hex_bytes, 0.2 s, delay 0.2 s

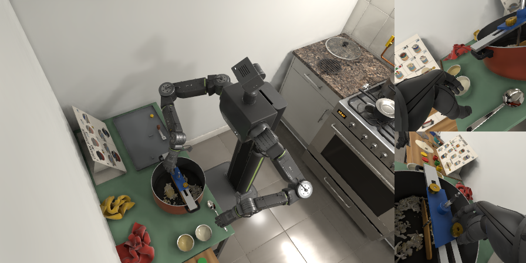R -50 1443 777, 0 100 0, -39 0 -92, 6, tips -3 26 105, 28 52 105, 5 38 59, -9 35 52, -18 34 47. L 220 1497 535, -11 97 21, 88 0 48, 35, tips 13 -15 105, 18 -63 105, 3 -63 105, -10 -64 102, -24 -66 92. Base. Camera 1620, 5 81 59, 100 -6 0

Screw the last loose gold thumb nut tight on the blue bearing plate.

800800800800800800FFF8107D880B7F281A80C8008008008008008008008008008008008008008008008F0800800800800800800800800800800800800800800800800800800
